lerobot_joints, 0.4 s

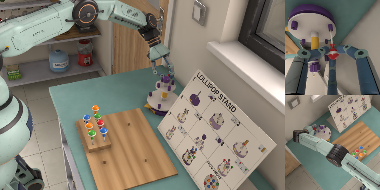R joints -16 68 48 133 -65 -123, 714 37 123, 24 -61 -75, 89 -17 42, 21, tips 0 -17 145, 17 10 145, -17 9 146. Torso joints 320. Base. Camera 114 -968 911, 34 71 -61, 92 -38 6
{"j1.pos": -16.0, "j2.pos": 67.8, "j3.pos": 47.8, "j4.pos": 132.6, "j5.pos": -65.0, "j6.pos": -123.1, "grip.pos": 15, "thumb_x.pos": 0.0, "thumb_y.pos": -16.6, "thumb_z.pos": 145.4, "index_x.pos": 17.2, "index_y.pos": 9.5, "index_z.pos": 145.4, "middle_x.pos": -16.6, "middle_y.pos": 9.3, "middle_z.pos": 145.7, "t1.pos": 320.1, "forward.pos": 0.0, "left.pos": 0.0, "turn_left.pos": 0.0}

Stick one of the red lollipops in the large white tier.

{"j1.pos": -16.0, "j2.pos": 69.0, "j3.pos": 47.1, "j4.pos": 132.4, "j5.pos": -64.7, "j6.pos": -122.7, "grip.pos": 4, "thumb_x.pos": 0.0, "thumb_y.pos": -3.9, "thumb_z.pos": 139.4, "index_x.pos": -2.8, "index_y.pos": 0.3, "index_z.pos": 134.4, "middle_x.pos": 3.3, "middle_y.pos": 0.1, "middle_z.pos": 134.7, "t1.pos": 320.1, "forward.pos": 0.2, "left.pos": -0.1, "turn_left.pos": 0.0}
